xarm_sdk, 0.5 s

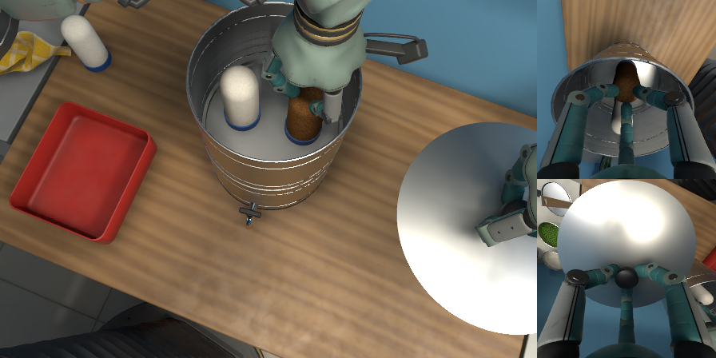R 560 -232 365, 0 0 -100, 0 100 0, 22, tips 0 -20 146, 17 12 146, -14 9 146. L 603 12 278, 0 0 -100, -58 -81 0, 24, tips 0 19 146, 18 -10 146, -17 -10 146. Camera 368 -74 797, 21 13 -97, 54 -84 1
right.set_servo_cartesian([560.2, -231.9, 364.8, 179.9, -0.1, -180.0])
right.set_gripper_position(131)
right.move_thumb(0.0, -19.9, 145.8)
right.move_index(17.2, 11.5, 145.7)
right.move_middle(-13.7, 8.8, 145.9)
left.set_servo_cartesian([602.7, 12.2, 277.8, 179.9, 0.1, -35.7])
left.set_gripper_position(141)
left.move_thumb(0.0, 18.8, 146.2)
left.move_index(18.3, -10.5, 146.3)
left.move_middle(-16.9, -9.8, 146.2)

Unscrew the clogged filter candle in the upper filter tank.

right.set_servo_cartesian([560.5, -231.9, 365.3, 180.0, -0.1, -180.0])
right.set_gripper_position(44)
right.move_thumb(-2.0, -0.8, 136.6)
right.move_index(-11.7, -3.4, 124.9)
right.move_middle(12.3, -2.2, 129.9)
left.set_servo_cartesian([603.5, 12.4, 275.5, 180.0, 0.4, 6.7])
left.set_gripper_position(53)
left.move_thumb(0.0, 13.8, 143.9)
left.move_index(11.0, -6.6, 143.2)
left.move_middle(-11.0, -6.0, 143.5)
